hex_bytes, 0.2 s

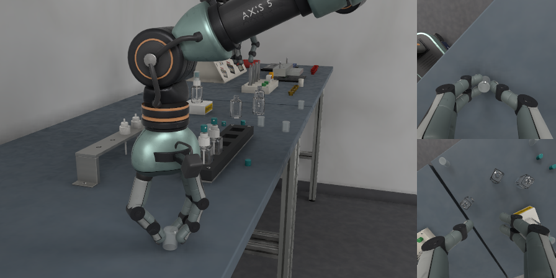R 118 151 1446, 0 100 0, -70 0 -72, 45, tips 0 -32 145, 12 30 146, -12 30 147. L -54 288 538, 0 100 0, -89 0 -45, 10, tips 0 12 144, 12 -15 146, -12 -15 146. Base. Camera 1164, 0 28 96, 100 0 0

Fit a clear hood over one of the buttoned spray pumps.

800800800800800800A4D8008008008008008008008008007BA7CD75D800800800FFF800800800800800800800800800800800800
